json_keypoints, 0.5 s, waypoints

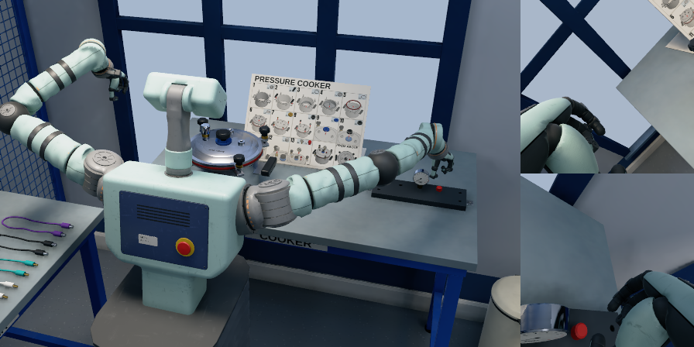R 641 -623 922, -1 1 -100, 77 -63 -1, 18, tips 13 18 91, 14 60 91, 5 36 62. L 475 378 1143, 0 -1 -100, -100 0 0, 25, tips 13 -14 91, 13 -65 92, 6 -37 63. Base. Camera -1066 -563 1924, 82 25 -52, 29 -96 -1
{"right": {"points": [642.6, -624.2, 1042.3, 626.8, -611.2, 922.6, 656.1, -635.1, 922.1], "thumb": [13.4, 18.0, 90.5], "index": [13.9, 60.4, 91.2], "middle": [5.3, 36.3, 62.4]}, "left": {"points": [474.8, 378.4, 1262.9, 452.8, 377.6, 1142.8, 497.5, 377.6, 1142.9], "thumb": [13.2, -13.7, 90.8], "index": [13.3, -65.4, 91.6], "middle": [5.5, -36.8, 62.6]}, "base": [0.0, 0.0, 0.000]}

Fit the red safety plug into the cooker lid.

{"right": {"points": [646.5, -627.6, 994.8, 631.8, -615.7, 874.8, 660.6, -639.6, 874.7], "thumb": [13.4, 17.9, 90.5], "index": [13.9, 60.5, 91.3], "middle": [5.3, 36.3, 61.7]}, "left": {"points": [474.6, 377.5, 1262.5, 452.2, 376.9, 1142.5, 497.3, 376.9, 1142.6], "thumb": [13.3, -13.7, 90.8], "index": [12.9, -65.9, 91.3], "middle": [5.5, -36.8, 61.9]}, "base": [-0.1, 0.0, 0.000]}
